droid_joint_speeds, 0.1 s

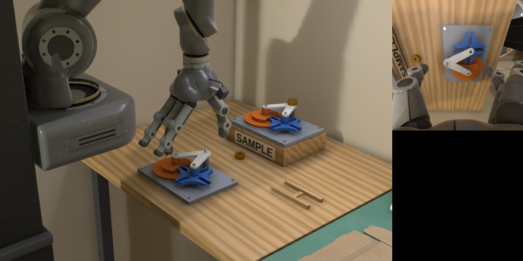R joints 23 33 38 136 -59 30 -128, 416 75 102, 0 0 -100, -100 4 0, 136, tips 0 -81 176, 30 124 158, 0 78 178, -30 125 157. Torso joints 832. Base. Camera -360 -906 674, 57 72 -41, 78 -62 -1

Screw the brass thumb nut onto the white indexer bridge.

[-0.06, -0.01, -0.06, -0.06, 0.11, 0.01, 0.32, 0.21, 0.000, 0.020, 0.003, 0.000, 0.000, 0.000, 0.000, -0.040, 0.004, 0.000, 0.000, 0.000, 0.000, 0.000, 0.000, 0.00]
